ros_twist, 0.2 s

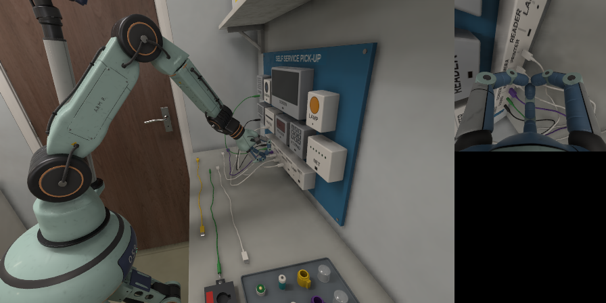R 571 215 153, 67 -3 -74, -73 16 -67, 6, tips 0 -12 131, 9 5 132, -9 5 132. Base. Camera 320 -518 539, 12 90 -42, 98 -17 -9

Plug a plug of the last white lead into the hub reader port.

twist: {linear: {x: -0.087, y: -0.092, z: 0.038}, angular: {x: 0.18, y: 0.10, z: -0.39}}
gripper: {position: 0.013}
thumb: {thumb_x: 0.000, thumb_y: 0.000, thumb_z: 0.000}
index: {index_x: 0.000, index_y: 0.000, index_z: 0.000}
middle: {middle_x: 0.000, middle_y: 0.000, middle_z: 0.000}
cmd_vel: {linear: {x: 0.000, y: 0.000}, angular: {z: 0.00}}
